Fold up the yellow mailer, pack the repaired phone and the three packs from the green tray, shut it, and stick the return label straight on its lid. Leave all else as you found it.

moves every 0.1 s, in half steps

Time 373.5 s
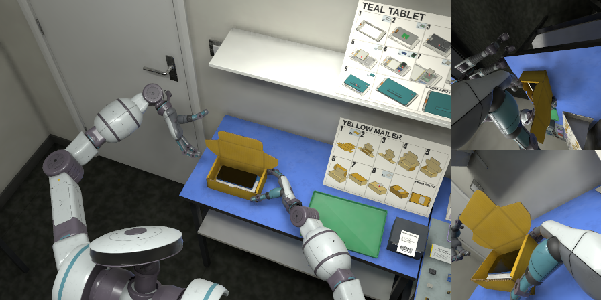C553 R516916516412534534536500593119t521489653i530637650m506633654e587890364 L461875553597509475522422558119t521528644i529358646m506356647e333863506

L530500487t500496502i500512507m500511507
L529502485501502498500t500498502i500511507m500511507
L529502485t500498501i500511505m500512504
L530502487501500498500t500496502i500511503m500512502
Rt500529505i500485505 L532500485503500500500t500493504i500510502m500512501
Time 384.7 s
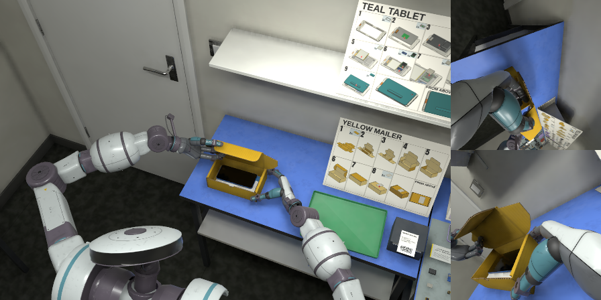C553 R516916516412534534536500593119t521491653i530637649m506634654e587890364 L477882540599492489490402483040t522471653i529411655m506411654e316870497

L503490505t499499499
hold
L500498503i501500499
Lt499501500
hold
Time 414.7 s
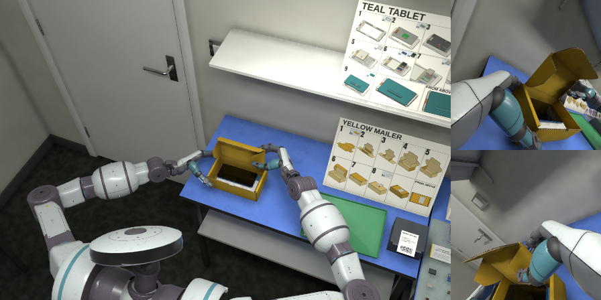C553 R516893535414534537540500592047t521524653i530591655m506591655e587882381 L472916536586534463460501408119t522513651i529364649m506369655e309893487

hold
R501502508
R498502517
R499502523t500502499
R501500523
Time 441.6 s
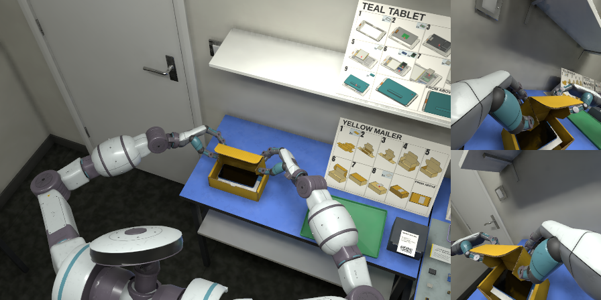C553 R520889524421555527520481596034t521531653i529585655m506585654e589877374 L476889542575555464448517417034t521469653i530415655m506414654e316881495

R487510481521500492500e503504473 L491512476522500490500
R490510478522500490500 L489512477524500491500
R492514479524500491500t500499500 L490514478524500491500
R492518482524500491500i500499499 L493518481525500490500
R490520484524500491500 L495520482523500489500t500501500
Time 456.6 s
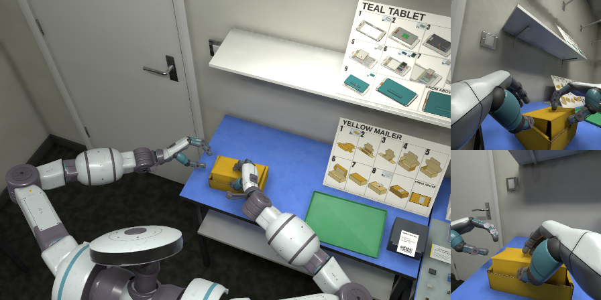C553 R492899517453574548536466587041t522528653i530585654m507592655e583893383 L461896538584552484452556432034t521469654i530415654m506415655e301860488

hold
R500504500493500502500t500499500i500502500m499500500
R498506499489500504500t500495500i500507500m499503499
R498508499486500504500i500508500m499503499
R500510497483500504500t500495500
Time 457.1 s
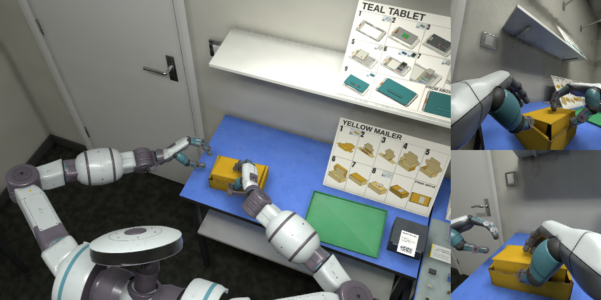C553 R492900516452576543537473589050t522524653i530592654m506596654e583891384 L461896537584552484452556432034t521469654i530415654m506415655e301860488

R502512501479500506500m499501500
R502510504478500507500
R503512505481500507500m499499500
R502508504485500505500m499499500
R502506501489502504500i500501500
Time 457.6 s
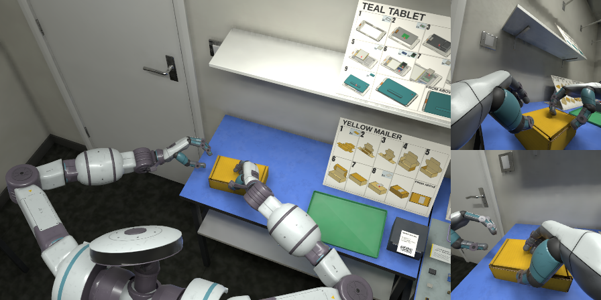C553 R492902517448580531538489592053t522522653i530594654m506597654e583889388 L461896538584552484452556432034t521469654i530415654m506415655e301861488

Rm499499500
hold
hold
Rm500498500
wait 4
R500504500
R500506500
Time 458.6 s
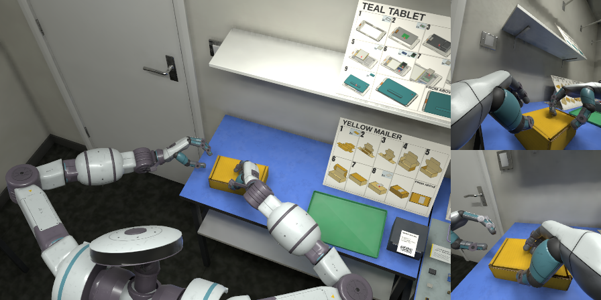C553 R492903516448580530538490592053t522522653i530594654m505596654e583888389 L461896537584552484452556432034t521469654i530415654m506415655e301860488

R500506500m500498501
hold
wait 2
R500498500
R500492500m500499500
R500488500
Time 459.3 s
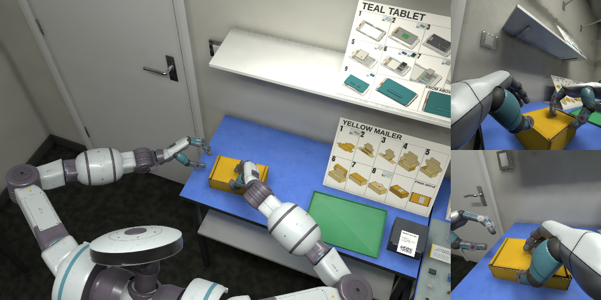C553 R492902516448580530538490592052t522522653i530594654m506594655e583888389 L461896538584552484452556432034t521469654i530415654m506415655e301860488

R498486499
R498484499
R497484500
hold
R500496500
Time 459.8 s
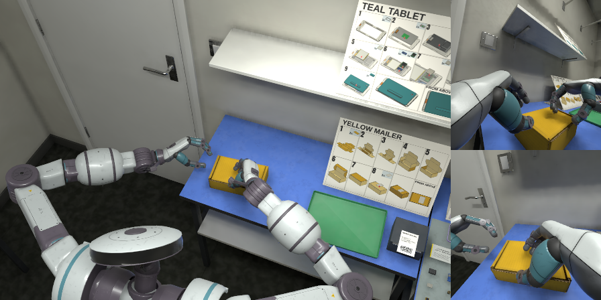C553 R492899516448580530538490592052t522522653i530594654m506594655e583887390 L461896537584552484452556432034t521469654i530415654m506415655e301860488

hold
hold
hold
R524486481508494497500t500503500i500497500m500496499e516478461
R550470461515488492500t500504500i500496500m500494499
R566458449519486490500t500504500
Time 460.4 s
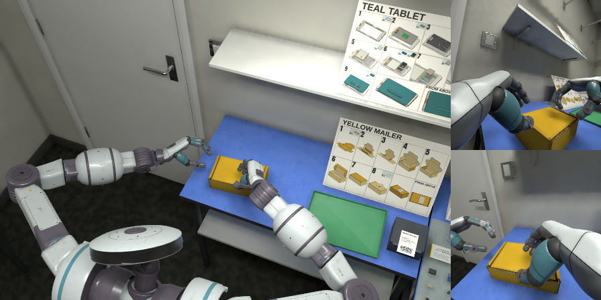C553 R498895512449580533533483593046t522524653i530591654m506590654e586883382 L461896538584552484452556432034t521469654i530415654m506415655e301860488

R562460448519488490500t500504500i500496500
R562468448518490492500t500501500i500500501m500501500
R563472446518490492500t500504500i500498500m500499500
R571476443518492492500t499501500m500500501
R574480443517494493500t500502500i500497499m500499500
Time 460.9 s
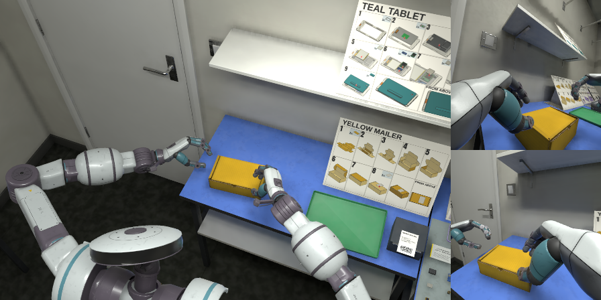C553 R515887499453578542524466591040t522528653i530589654m506588655e591873356 L461896538584552484452556432034t521469654i530415654m506415655e301860488

R576486441515496495500t500506499i500495499m500498499
R573492441515498495500t500499500i500500501m500500499
R574496440514500493500t500499500m500501500
R575498438512502495500i500502501
R577500437514504496500
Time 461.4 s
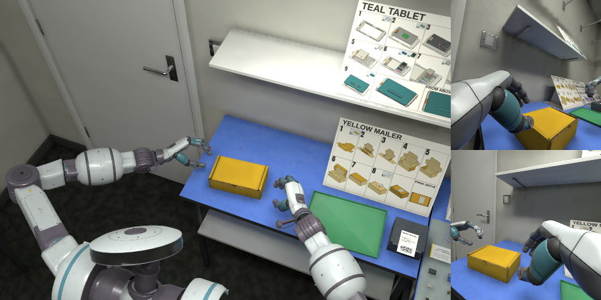C553 R534885484457574551522453586039t521528653i530588655m506588654e589857328 L461896538584552484452556432034t521469654i530415654m506415655e301860488

R577504437514506496500
R577506437514506496500e466442414
R577510440511508496500
R568510450511508496500
R554512463510506498500
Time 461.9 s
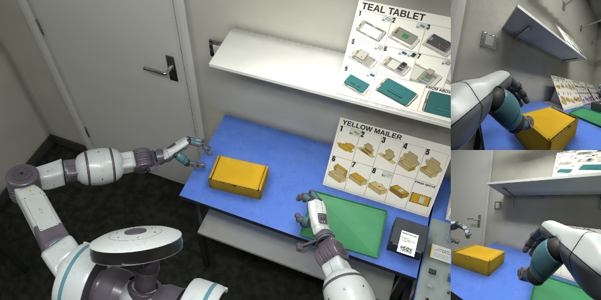C553 R552887470463569562525443578040t521528653i530588655m506588654e581846306 L461896537584552484452556432034t521469654i530415654m506415655e301860488

R545512473507504498500
R548514470507506498500
R557514460511510496500
R570512447514512496500
R581512435515514495500e459526435
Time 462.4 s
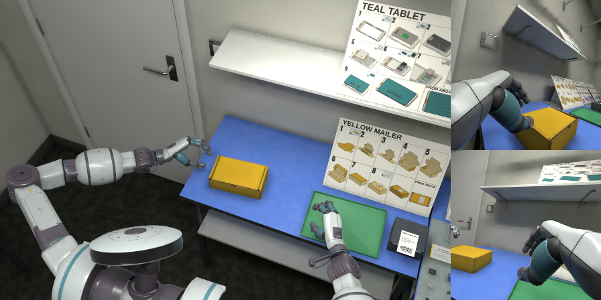C553 R567889460469564571529435571040t522528653i530588655m506588654e575852294 L461896538584552484452556432034t521469654i530415654m506415655e301860488

R585512431517514493500
R581516435515516492500
R580520440515516492500
R580522442516516490500
R580522445518516489500
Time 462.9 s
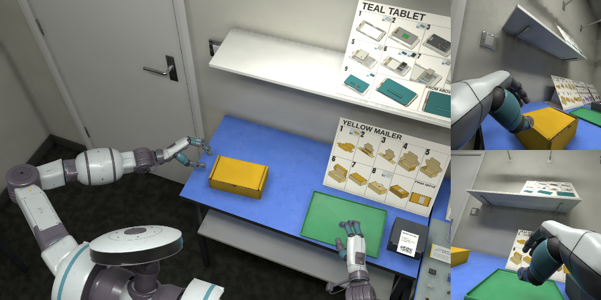C553 R588893445484555582532424557040t522528653i530588655m506588654e564859280 L461896538584552484452556432034t521469654i530415654m506415655e301860488

R577522448516518488500e467556468 Le500502500
R572520451516518488500
R571522453516518485500
R572524454516518485500
R575526460516518482500e481558494
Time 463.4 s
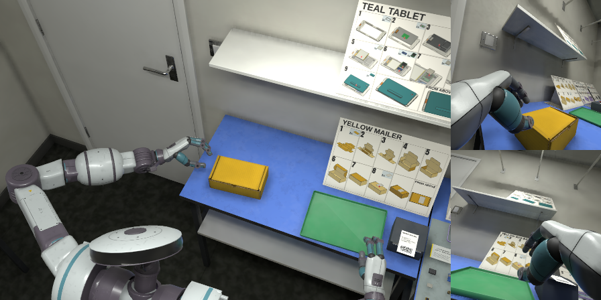C553 R607898433503543590530413540040t522528653i530588655m506588654e557872274 L461896537584552484452556432034t521469654i530415654m506415655e301861488

R574524464516518482500
R573524468516518479500e493548508
R570526471516520479500e507522514
R572526476514520478500e523500523
R572526481513520477500e535488533
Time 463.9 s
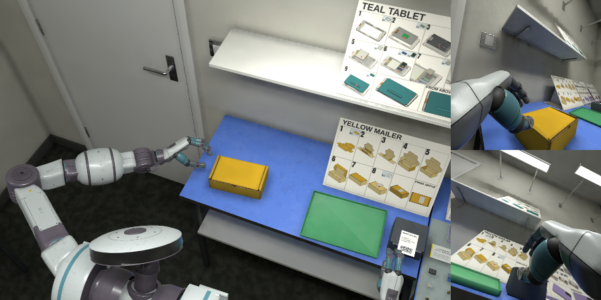C553 R626904426524528593518405524040t522528653i530588655m506588654e557880276 L461896537584552484452556432034t521469654i530415654m506415655e301860488

R574526488514520475500e545480545
R566522492513518477500e547476549
R544516496506512484500
hold
hold
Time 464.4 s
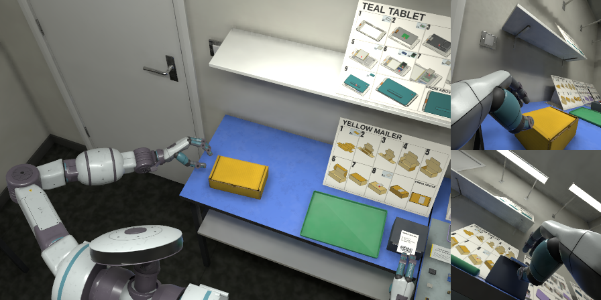C553 R638907424537517591506402516040t522528653i530588655m506588654e566876285 L461896538584552484452556432034t521469654i530415654m506415655e301860488

hold
R500500503i500498499
R505502512504500498500t500503500i500495499m500497500e520484520
R510504522508500497500t500507501i500494500m500493501e537470540
R513504530508500497500t500509500i500496500m500490500e546464557
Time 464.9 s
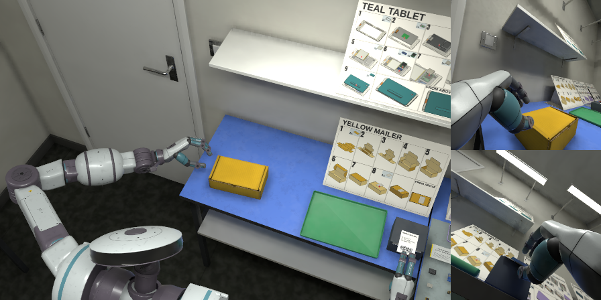C553 R639907427537514592505401513031t522532653i530583654m506584655e569873288 L461896538584552484452556432034t521469654i530415654m506415655e300861488

R513502533508500497500t500504500i500496500m500495500e545464561
R512502532510500495500t500504500i500496500m500496500e545464567 L500500500
R512508529508502497500t500502500i500498500m500500499e543470567
R508504521t500499500m500499500
Rt499500500
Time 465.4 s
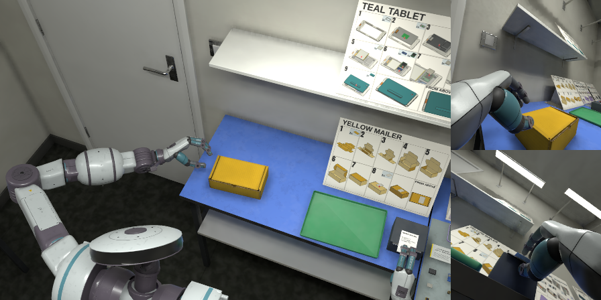C553 R642908434537508592503400507023t522536653i530579654m506579654e579866303 L461896538584552484452555432034t521469654i530415654m506415655e301860488

Rt500504499i500498499m500498500
Rt500501500i500499500m500499500
Rt500502500
R499500502t500499501i500501501m500499501
R499496502t500503500i500498500m500496500
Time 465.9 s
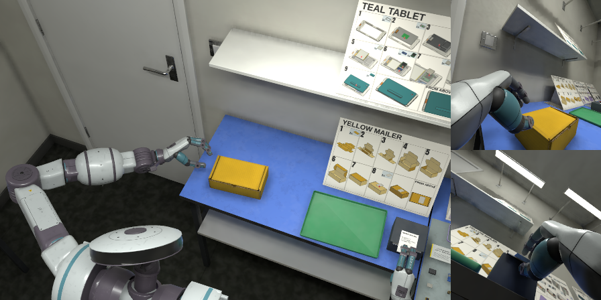C553 R642907434538508592503400507020t521538653i530579655m506578655e579866303 L461896538584552484452556432034t521469654i530415654m506415655e301860488

Rt500505500i500496500m500495500e505492507
Rt500506500i500495500m500494500
Ri500496500m500495500
R500500500t500504500i500495500m500495500
Rt500505500i500495500m500494500
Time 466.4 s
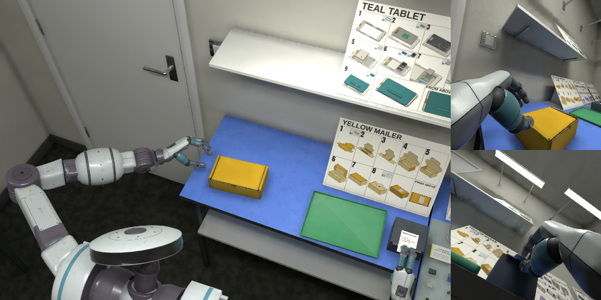C553 R642907433538508592503400507006t522545653i530572655m506570655e579865303 L461896538584552484452556432034t521469654i530415654m506415655e301860488

Rt500505500i500495500m500495500
Rt500505500i500495500m500496500
Rt500504500i500495500m500499500
Rt500503499i500499500m500498499
Rt500507497i500497498m500496498
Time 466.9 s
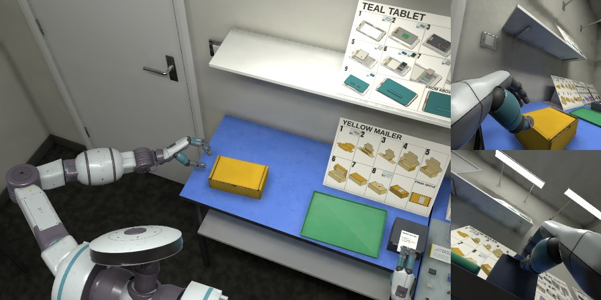C553 R642907433538508592503400507000t522548654i530567655m506567655e579865303 L461896538584552484452556432034t521469654i530415654m506415655e301860488

Rt501511495i500495497m500495497
Rt501512495i500494497
Rt501512496m501494498
hold
R500494500490500505500t501511497e492492482
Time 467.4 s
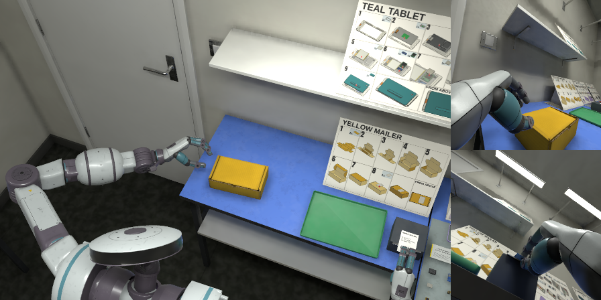C553 R642907434538508592503400507000t522550653i530567654m506566655e579865303 L461896538584552484452556432034t521469654i530415654m506415655e301860488

R500486503479498508500
R502476504471498512500
R503474505470500513500m500495497
R505472507470500513500i499494498
R505474507471500512500
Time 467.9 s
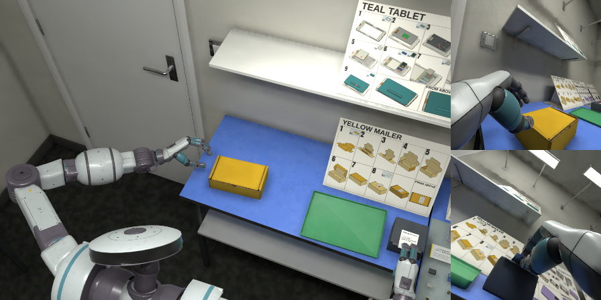C553 R642902435535533588512406531000t522551653i530567654m506565654e573863292 L461896538584552484452556432034t521469654i530415654m506415655e301860488

R505474507472500510500
R503476505475500510500
R503482503
R502492501495500503500
Rt501507497i500495498
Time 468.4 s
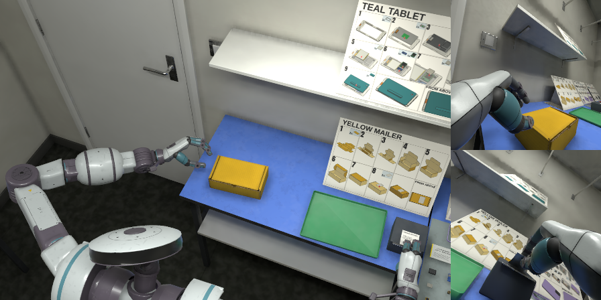C553 R643899436533547582518412544000t522551653i530567654m506565654e570860287 L461896538584552484452556432034t521469654i530415654m506415655e301860488

Rt500506498i500496499m500497499
hold
R499494502m500498499
R500486503501500498500
R500480506
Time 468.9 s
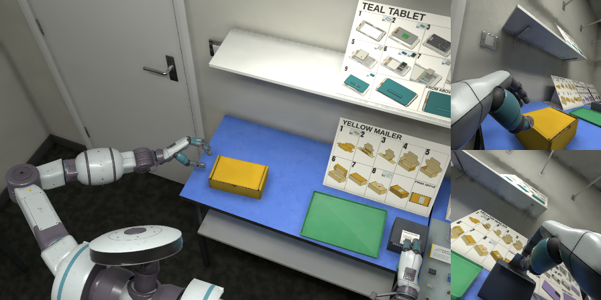C553 R643897436533546582517411543000t522550653i530567654m505565654e570860287 L461896538584552484452556432034t521469654i530415654m506415655e301860488

R502478504503500500500
R499476504504500498500
R496474505504500498500
R495474506504500498500
R495474506504500498500
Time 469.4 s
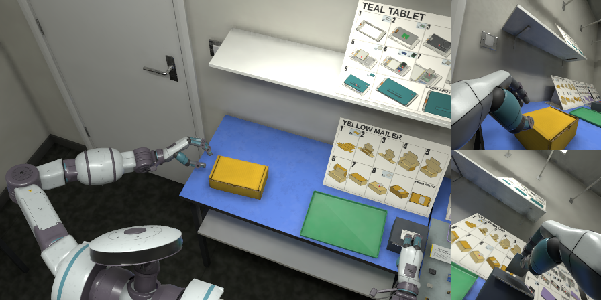C553 R642891437534544583516410541000t522550653i530567654m505565654e569860287 L461896538584552484452556432034t521469654i530415654m506415655e301860488

R489478506505500497500
R477482511507498498500
R467484513
R463482515504498498500
R469484510504498498500
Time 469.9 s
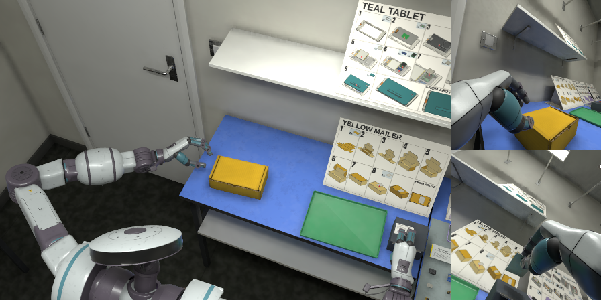C553 R635886440533540585514408537000t522550653i530567654m505565654e569861286 L461896538584552484452556432034t521469654i530415654m506415655e301860488

R485492505
hold
hold
R475496516500498500500e498512499
R448492532
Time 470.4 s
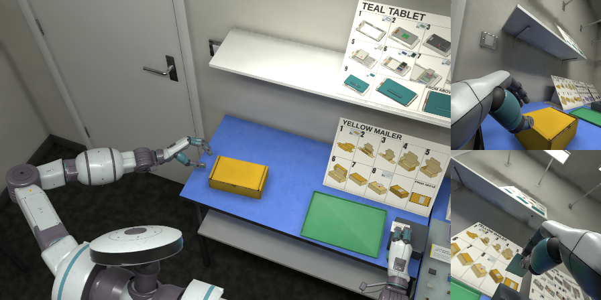C553 R632885443532539586514408536000t522550653i530567654m505565654e568862286 L461896538584552484452556432034t521469654i530415654m506415655e301860488

R432490541
R432490541500498500500
R435492541t500507498i500495498
R437492541t501508498m501497499e509504514
R436496542498498499500t500506498i500496498
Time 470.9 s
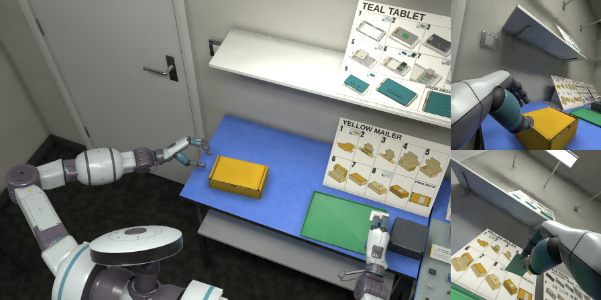C553 R615883453532539586514408536000t522550653i530566654m506566655e570864288 L461896538584552484452556432034t521469654i530415654m506415655e301860488

R432498547
R430500550e522494533
R430498550499498502500
R428498549t500508497i499495498
R426500547t500507498i499496499
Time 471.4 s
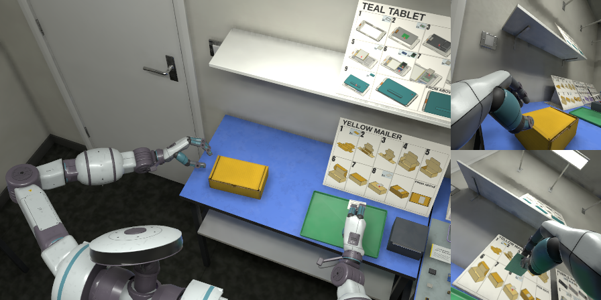C553 R597883465530540586513408538000t522551653i530566654m506565655e575862296 L461896538584552484452556432034t521469654i530415654m506415655e301860488

R426500547t500506498e527492548
R426498547500498500500t500507498
R428498546t501508497i500495498
R428496546t501510497i500494498m500496498
R426500547497498500500t500508497i500495498m500497498
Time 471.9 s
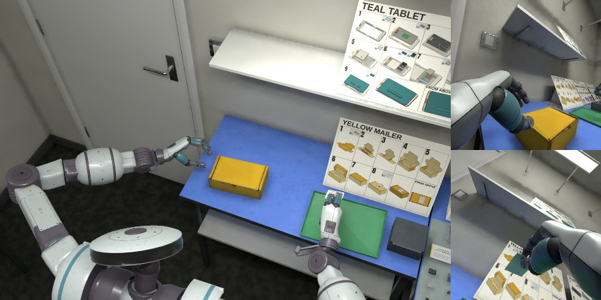C553 R579882476530540587513408538000t522551653i529566654m506565655e582859309 L461896538584552484452556432034t521469654i530415654m506415655e301860488

R426502547t500509497m500496498
R428504546t500508497
R426508544t500506499i500497499m500497499
R426506542499498502500
R426502542t500506498i500496499
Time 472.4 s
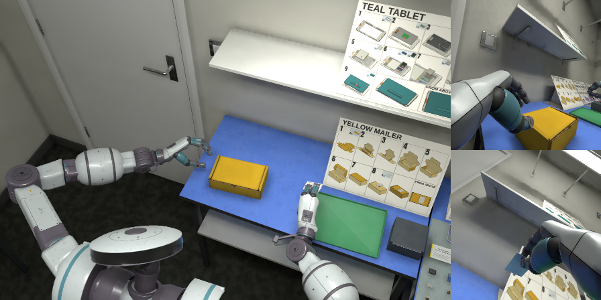C553 R561883488528542586513409540000t522551653i530567654m506565655e588858327 L461896538584552484452556432034t521469654i530415654m506415655e301860488

R429500541497498500500e518490582
R430502543
R429504541
R425510543497500500500e511494600
R425506543
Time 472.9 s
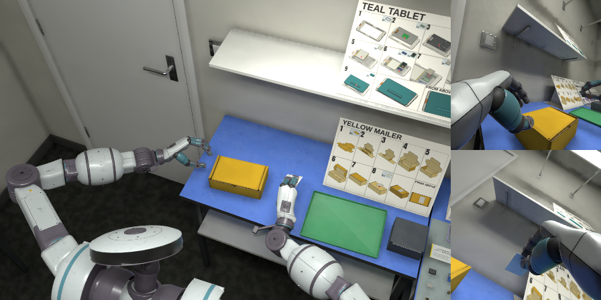C553 R542884498528543586513410541000t522550653i530566654m506565655e592856349 L461896538584552484452556432034t521469654i530415654m506415655e301860488

R426502542497498500500e502488600
R430506537
R431508536
R431512536
R431514536499498502500
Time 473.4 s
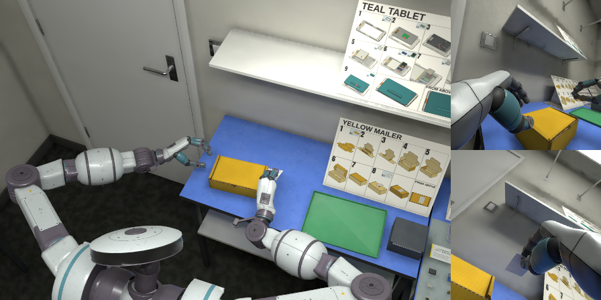C553 R525887507527544586513410542000t522550653i530566654m506565655e591856374 L461896538584552484452556432034t521469654i530415654m506415655e301861488

R433512537e481502595
R433510540
R433512540
R436516540497500500500e472508590
R448512529
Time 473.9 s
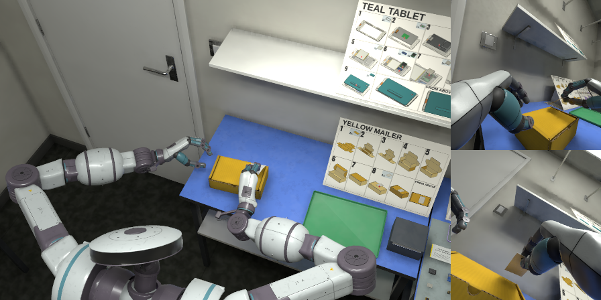C553 R508890517526545585513411544000t522550653i530566654m506565655e585857397 L461896538584552484452556432034t521469654i530415654m506415655e301860488

R459510517
R464512508
R461512508e482508545
R461512511
R464510514
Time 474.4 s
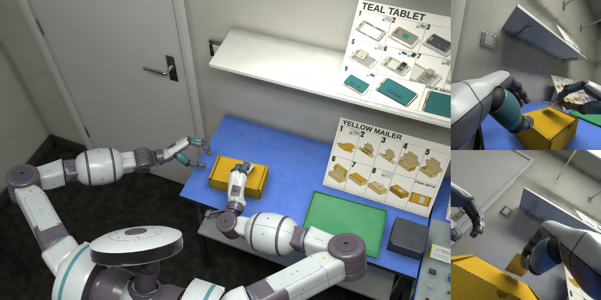C553 R499893520526546585513411544000t522550653i530566654m506565655e580860409 L461896538584552484452556432034t521469654i530415654m506415655e301861488

R478506510
hold
hold
hold
R498500499
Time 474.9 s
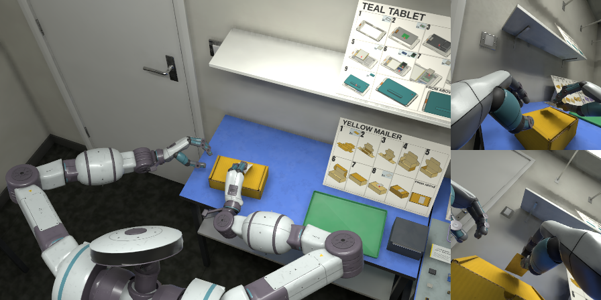C553 R497893521526546585513411544000t522550653i530566654m506565655e579861412 L461896538584552484452556432034t521469654i530415654m506415655e301860488

hold
hold
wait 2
R503506503503504508500 L522496506500504503500
R506510505505508515500 L543492511499506507500
R506512505504508514500 L559488515501508511500
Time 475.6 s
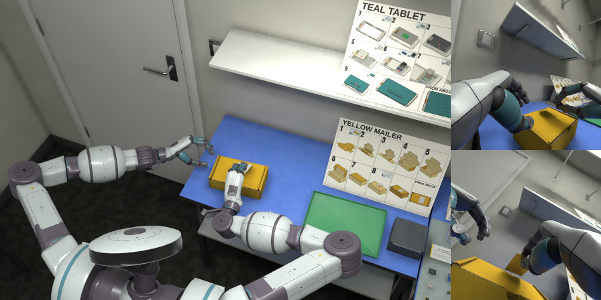C553 R497894521526546585519411542000t522550653i530566654m506565655e578863413 L465895539583553482450555433034t521469654i530415654m506415655e305857492

R505510504 L559492512499506513500
R500508500 L557490510501506511500
R500508497e499498502 L556492506501506511500
R498508496 L559492509501506511500
R500510494499500502500 L560494510499506513500
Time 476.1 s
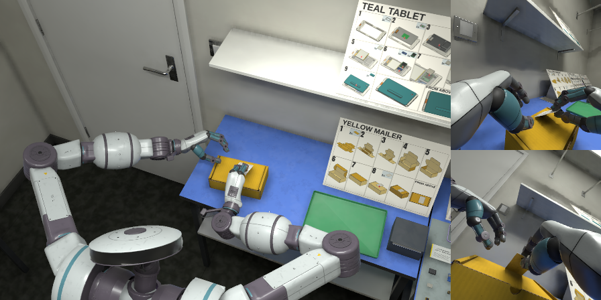C553 R498896521526545585522411541000t522550653i530566654m506565655e577864414 L479893541576561477441550436034t521469654i530415654m506415655e321842500

R498514493496500502500 L558498506499506513500
R498512493496500502500 L557498502501506511500
R497510492496500502500 L554504497502506510500
R498510493 L555508495502506510500
R498510493496498502500 L555508495501504511500
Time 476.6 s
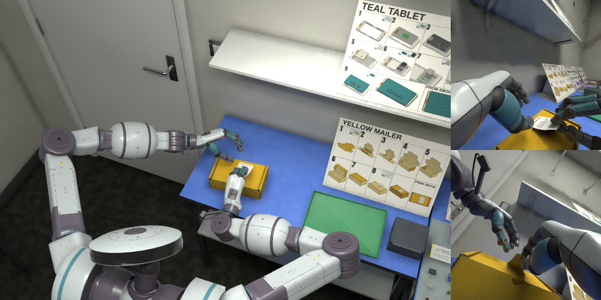C553 R497900519526548584523413543000t522550653i530566654m506565655e577866414 L493894541569567473433544440034t521469654i530415654m506415655e340828505

R498510493 L555510495499504510500
R500506494497500500500 L544508496
L532510494
L522514493
L522514490
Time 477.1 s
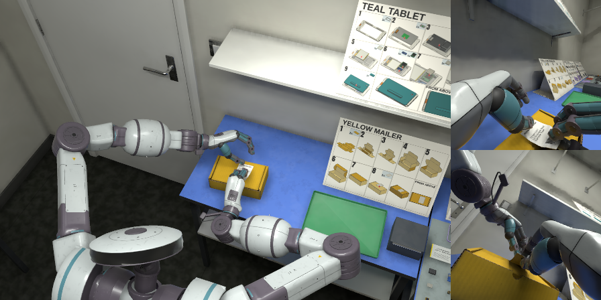C553 R497901518525550583523414545000t522550653i530566654m506565655e577866413 L503897540565570471430540441034t521469654i530415654m506415655e352826507

L519518493502500501500
L513520498
L507514501
hold
hold
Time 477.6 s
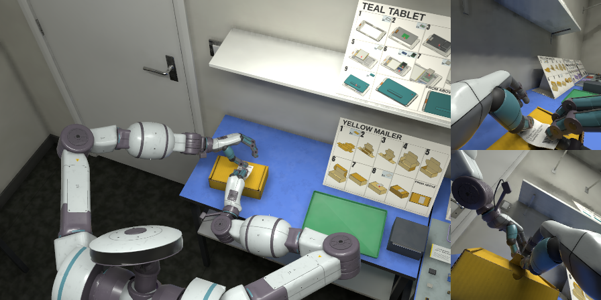C553 R497901518525550583523414545000t522550653i530566654m506565655e578866413 L506900539564571472430540441034t521469654i530415654m506415655e353830509

hold
hold
hold
hold
hold
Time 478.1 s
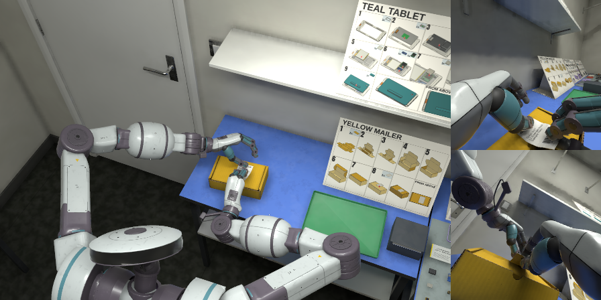C553 R497901518525550583523414545000t522550653i530566654m506565655e577866413 L506900539565571472430540441034t521469654i530415654m506415655e353830509

R502500501
hold
hold
hold
hold
hold
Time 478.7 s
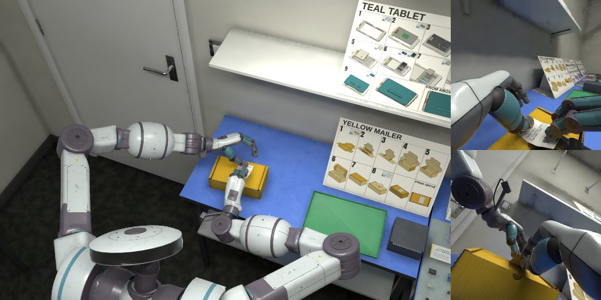C553 R497901518525550583523414545000t522550653i530566654m506565655e578866413 L506900539565571472430540441034t521469654i530415654m506415655e353830509

hold
L497504500e503498500
Re500496503 L497508500
L497512500
Rt499505498i500496498 L497510500t500501500
L497512500
